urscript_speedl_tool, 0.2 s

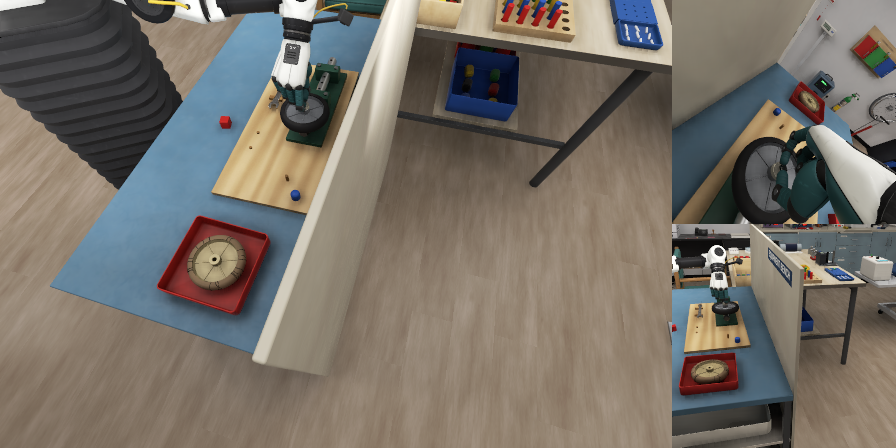R -93 536 602, 0 100 0, -27 0 -96, 2, tips 19 35 106, 22 58 108, 7 45 62, -10 43 56, -22 41 51. Base. Camera 647, -2 89 45, 100 2 0

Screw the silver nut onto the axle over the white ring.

speedl(in_tool([-0.002, 0.003, 0.002, 0.00, 0.00, -0.07]), a=5)
rq_move(255)
set_thumb([-0.008, -0.036, 0.016])
set_index([0.001, 0.040, 0.033])
set_middle([0.000, 0.000, 0.000])
set_ring([0.000, 0.000, 0.000])
set_little([0.000, 0.000, 0.000])
set_base([0.000, 0.000, 0.00])
